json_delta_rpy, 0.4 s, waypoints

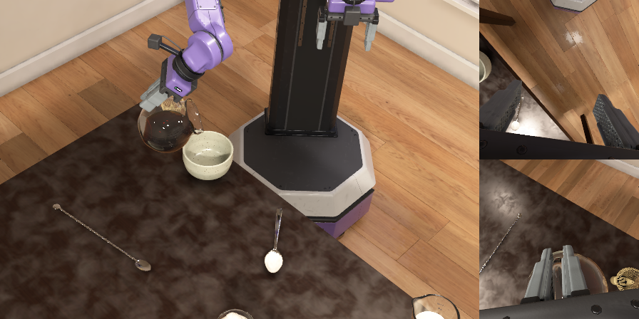R 578 -443 214, -1 -64 -77, -100 -1 2, 14. L 489 -21 328, 0 0 -100, 0 100 0, 94. Camera 1863 -295 1398, -69 3 -73, 0 100 5

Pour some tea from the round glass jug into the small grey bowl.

{"right": {"position": {"x": -0.5, "y": 12.2, "z": 6.6}, "rotation": {"roll": -7.9, "pitch": 0.2, "yaw": 0.0}, "grip": 0.00}, "left": {"position": {"x": -0.7, "y": 0.2, "z": 0.4}, "rotation": {"roll": -0.1, "pitch": 0.0, "yaw": 0.0}}}
